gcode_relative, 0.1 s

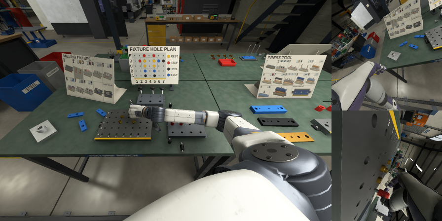R 633 -95 925, 91 -15 -39, 14 99 -5, 7, tips 16 32 124, 15 62 125, 7 45 63, -10 43 56, -22 42 51. L 412 464 1136, 0 0 -100, -100 0 0, 96, tips 15 12 123, 21 -106 124, 4 -106 125, -13 -107 122, -28 -104 102. Base. Head -28 47. Camera 121 -37 1417, 61 -32 -73, -47 -88 0

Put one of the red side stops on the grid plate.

T1 G91 G1 X0.1 Y-0.1 Z-4.5 A0.0 B0.0 C0.0 S0.0
